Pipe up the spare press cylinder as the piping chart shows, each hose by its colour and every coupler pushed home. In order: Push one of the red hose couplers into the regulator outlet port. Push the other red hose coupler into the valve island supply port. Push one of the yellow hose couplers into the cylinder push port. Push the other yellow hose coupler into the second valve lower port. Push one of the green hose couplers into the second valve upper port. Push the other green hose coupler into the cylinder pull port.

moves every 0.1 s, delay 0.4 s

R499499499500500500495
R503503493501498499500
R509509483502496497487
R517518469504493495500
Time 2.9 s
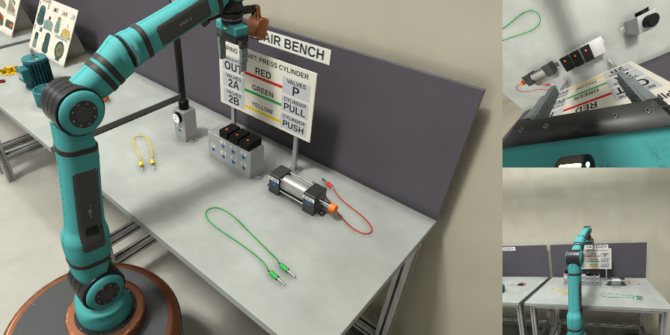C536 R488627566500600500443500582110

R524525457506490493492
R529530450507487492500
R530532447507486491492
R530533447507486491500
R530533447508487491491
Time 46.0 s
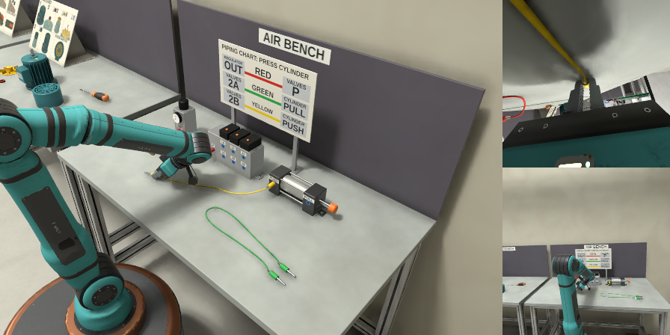C536 R420716541430566527464500407012

R536498498500544499500
R537499496500544499500
R539499496500544499500
R539498495500544499500
R539498494500545499500
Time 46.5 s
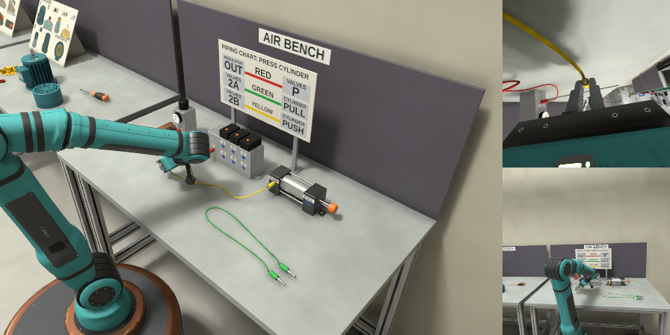C536 R431709541451566556425499434012

R539498492500545499500
R539498491500545498500
R538499490500544498500
R535499490500540498500
R531499491500535499500
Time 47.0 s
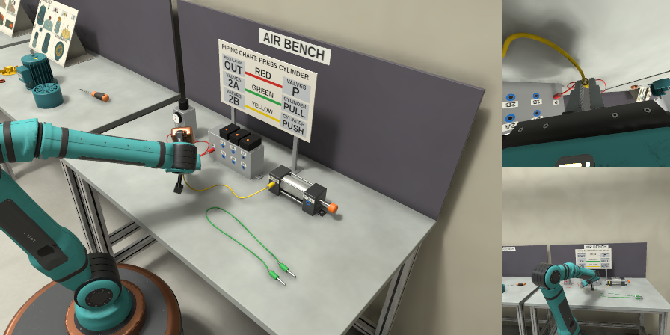C536 R449709539496567574400499496013

R529499494500530499500
R529502503500522499500
R528505511500514499500
R522506513
R514504510
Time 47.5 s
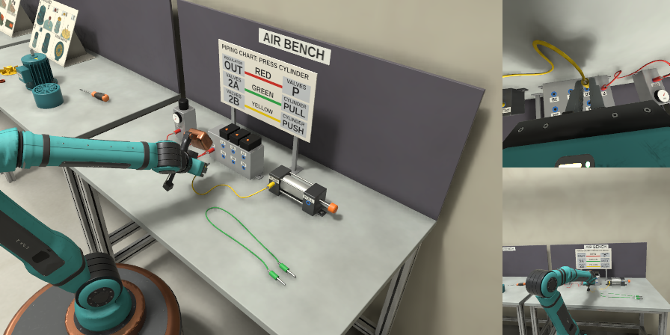C536 R464709536537567564414499550013

R507501506
R503500503
R501500501
hold
hold
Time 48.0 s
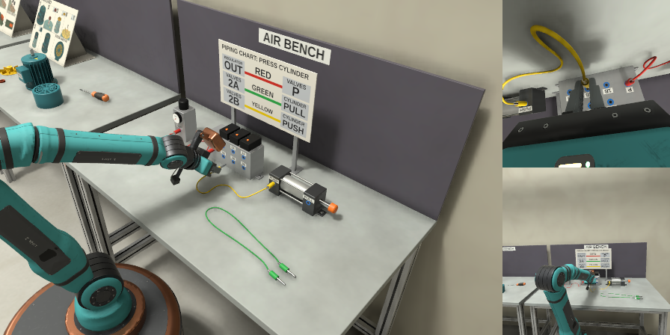C536 R474710539550567555426500568013

hold
R505499502500501500500
R510499504
R513499506
R511499507
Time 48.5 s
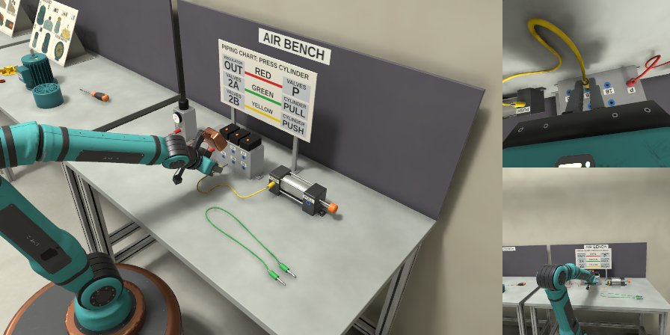C536 R475711540550567555426500568013

R509499507
R507499508
R508499509
R509499510
R510499511
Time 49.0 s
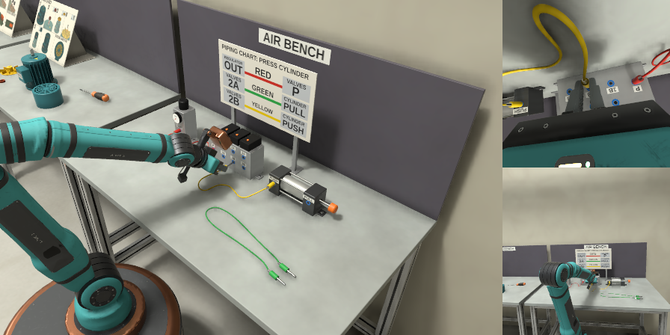C536 R480711542551567555427500568013

R511499512
R511499512
R512498512
hold
hold
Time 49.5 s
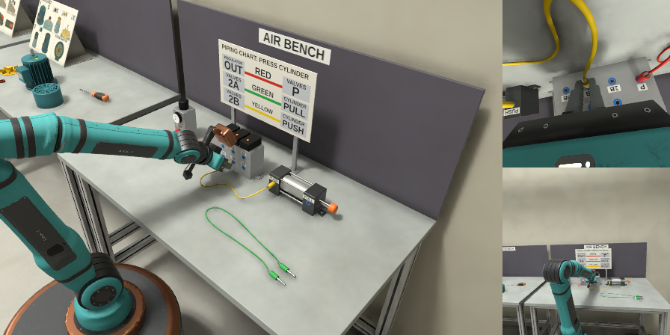C536 R483711546550567554427500568013

hold
R501499501
R499499499
R498499498
R498499497
hold
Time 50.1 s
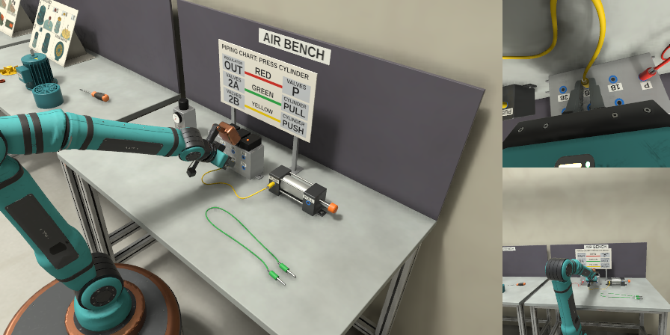C536 R485711549550568554427500568013

hold
hold
R499498498499500500516
R500498499
R499498498
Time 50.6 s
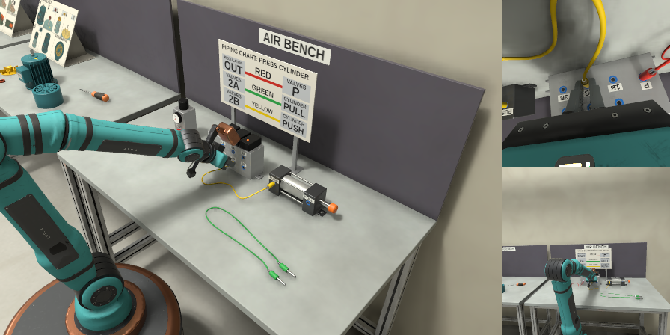C536 R485711549551567555427500568012

R498496498
R493489492
R489481484500502500500
R494477467500509501500
R504480452499518501500
R517487440498526502500
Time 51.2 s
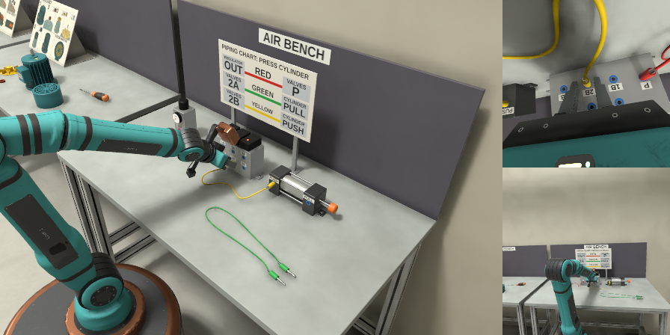C536 R485710548550567554427500568028

R524493434498531503500
R529496430498534504500
R529497429498535504500
R529497429498535504500
R528497429498535504503
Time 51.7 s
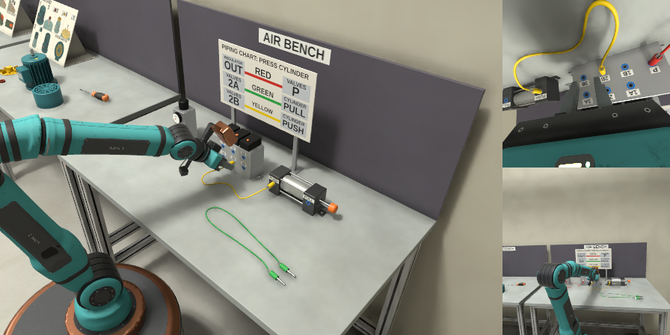C536 R485703533558568544440500580028

R527497429498535504500
R527497429498535504500
R526497429499535504500
R525497429500535504500
R524497430500535504500
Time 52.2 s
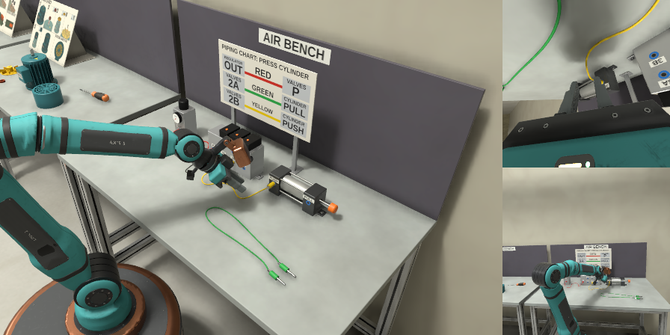C536 R500702499567574506492498600031

R524497431500535504500
R523498433501534504500
R522500437501532503500
R518508451501523502500
R514516467500514501500
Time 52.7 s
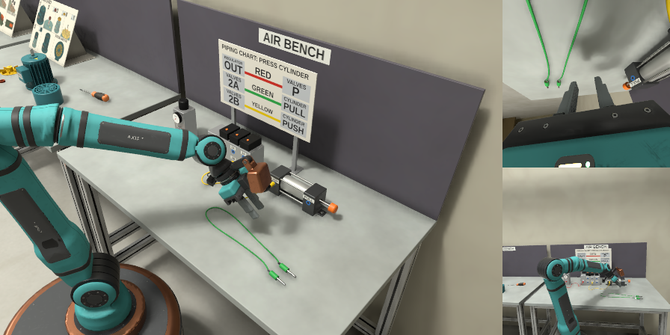C536 R511701468556578474544499590032

R508518482
R505513492
R502507497
R501504498
hold
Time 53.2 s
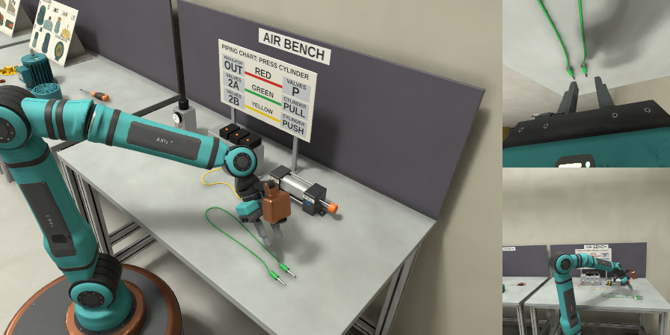C536 R520704446540581458573499568032

hold
hold
hold
hold
R499499501
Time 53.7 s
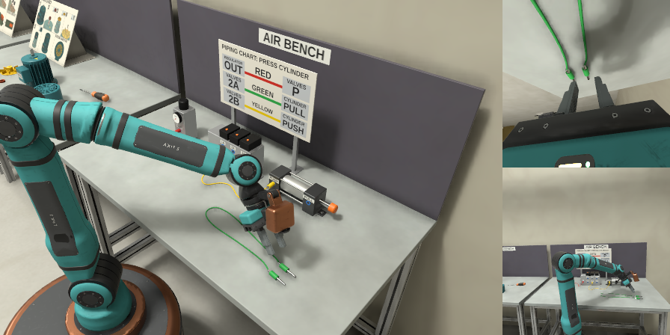C536 R522708444540581457574500567032

R498499501
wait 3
R502507497500501500500
R506515493
R509522490500502500500
R509522489
R507518491
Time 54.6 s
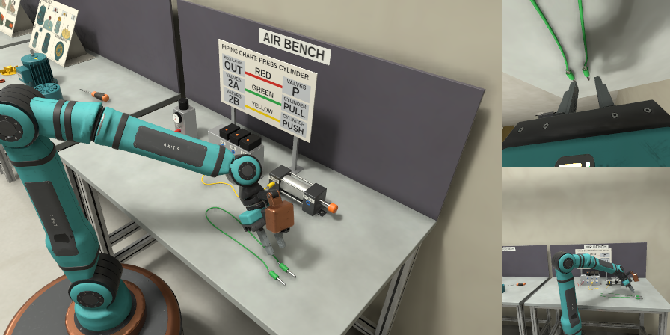C536 R521708445540581457574500567032

R505513492
R503508495
R501504497
hold
R499500500
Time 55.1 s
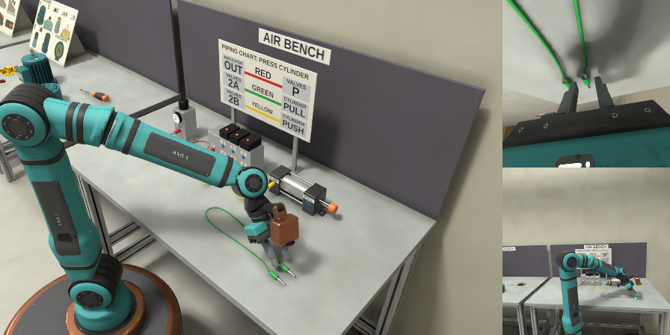C536 R525716441539581456575500566032

R499499500500500500468
hold
hold
hold
hold
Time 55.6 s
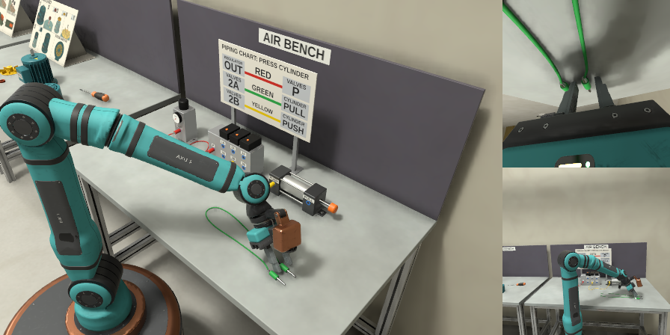C536 R526719439539581456575500566032

hold
R498485501
R496472506500498500500
R486467523500489500500
R476473542500479500500
R467482557500471500500
R463487564501468500500
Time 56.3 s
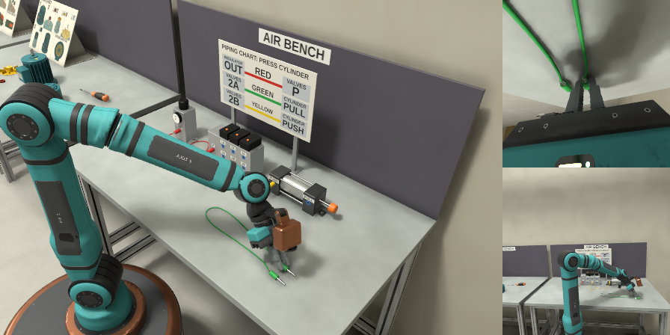C536 R526715440539581456575500566013

R462491566501467500500
R461491567501467500500
R461491567501466500500
R460491567501466500500
R460491566502466501500
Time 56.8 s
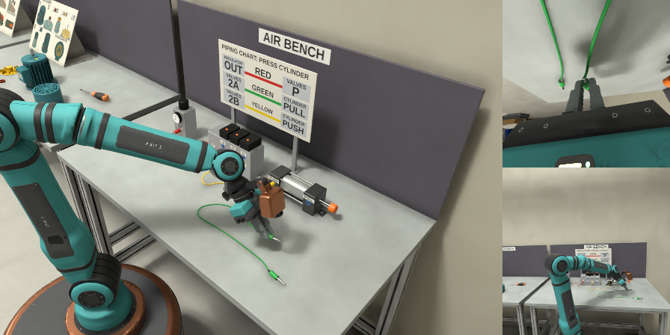C536 R512707463553581474543501590013

R459491566502467501500
R459491567501466501500
R458492567501466501500
R458491567501466501500
R457491566502466501500
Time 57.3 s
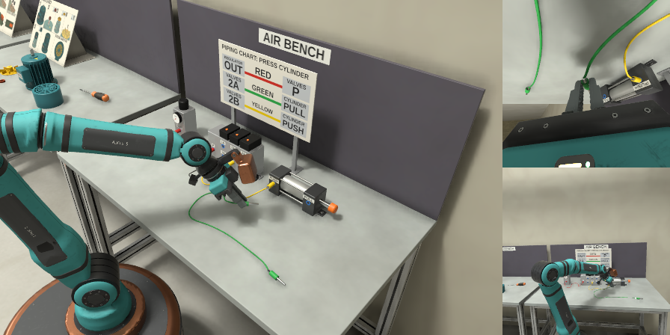C536 R497703490559581500498501600013

R457491566502466501500
R460492564501468501500
R478497555501476501500
R497502543501484501500
R510505528
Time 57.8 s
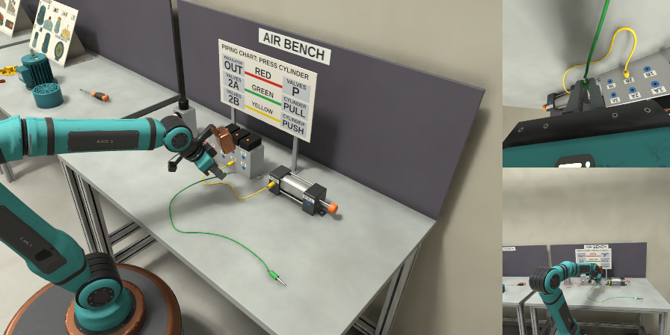C536 R476699522549581531445501583012

R511504516
R508502507
R504501503
R502500501
hold
